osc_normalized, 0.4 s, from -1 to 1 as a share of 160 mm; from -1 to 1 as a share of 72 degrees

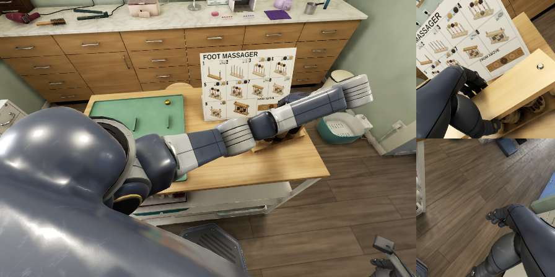R 277 -330 938, -17 12 -98, 80 -56 -21, 96, tips 15 -12 123, 21 106 124, 4 106 125, -13 107 122, -28 104 102. L 624 12 1020, -3 3 -100, -61 -79 0, 51, tips 15 -12 124, 21 -78 125, 4 -78 125, -13 -79 122, -28 -73 109. Base. Head 33 56. Camera 93 38 1496, 47 31 -83, 55 -83 0

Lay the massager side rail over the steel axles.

[0.000, 0.000, 0.000, 0.000, 0.000, 0.000, -1.00, 0.000, 0.000, 0.000, 0.000, 0.000, 0.000, 0.000, 0.000, 0.000, 0.000, 0.000, 0.000, 0.000, 0.000, 0.000, -0.004, -0.002, -0.055, 0.000, 0.000, 0.000, 0.25, 0.004, -0.006, 0.000, 0.000, 0.000, 0.000, 0.000, 0.000, 0.000, 0.000, 0.000, 0.000, 0.000, 0.000, 0.000, 0.000, 0.000, 0.000, 0.000, 0.000]
